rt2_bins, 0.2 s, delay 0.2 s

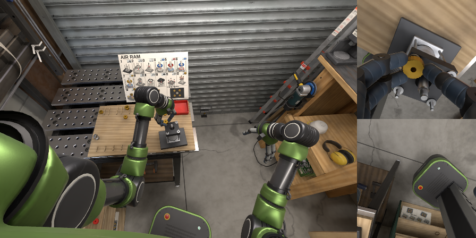R 500 -224 181, 0 0 -100, -71 -70 0, 126, tips 0 -75 146, 12 74 147, -12 74 147. L 516 211 169, -2 1 -100, 73 -68 -2, 15, tips 0 15 145, 12 -18 146, -12 -16 146. Base. Camera 102 21 859, 53 16 -83, 29 -96 0

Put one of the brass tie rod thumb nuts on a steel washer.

0 128 128 128 128 128 128 0 128 128 128 128 128 128 128 128 128 128 128 127 128 128 128 254 128 128 128 128 128 128 128 128 128 128 128 128
